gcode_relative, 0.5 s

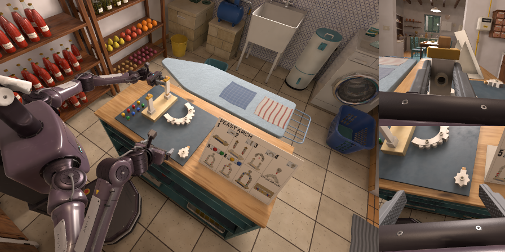R 412 -253 281, 58 41 -71, 57 -82 0, 110. L 719 178 176, 33 -92 21, -94 -34 0, 31. Base. Camera 254 -610 968, 39 44 -81, 80 -60 6

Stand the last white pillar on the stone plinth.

T2 G91 G1 X-0.1 Y0.1 Z-6.7 A0.0 B0.0 C0.0 S0.0
